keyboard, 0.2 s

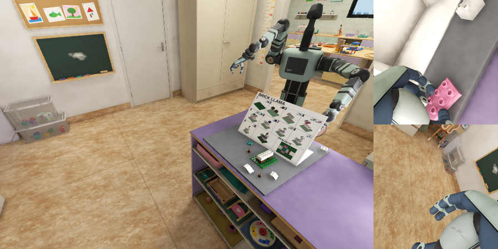R 377 419 1366, 0 100 1, -97 0 24, 47, tips 13 9 104, 20 69 105, 5 69 105, -8 34 55. L 750 744 909, 0 100 0, 97 0 23, 16, tips 14 -19 90, 14 -59 91, 6 -37 56, -8 -34 50. Base. Camera 752, -2 55 84, 100 3 0

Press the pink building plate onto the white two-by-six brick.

L> r7 w1 x15
